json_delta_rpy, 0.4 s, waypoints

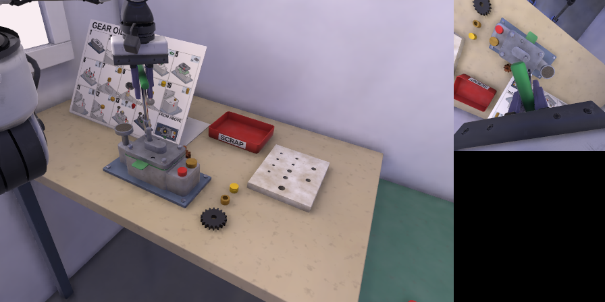R 621 116 204, -1 -1 -100, -72 69 0, 16. Base. Camera 124 -336 517, 74 34 -58, 46 -88 7

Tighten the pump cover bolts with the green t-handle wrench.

{"arm": {"position": {"x": -1.1, "y": 0.5, "z": -3.1}, "rotation": {"roll": 0.0, "pitch": 0.5, "yaw": -0.1}, "grip": 0.00}}
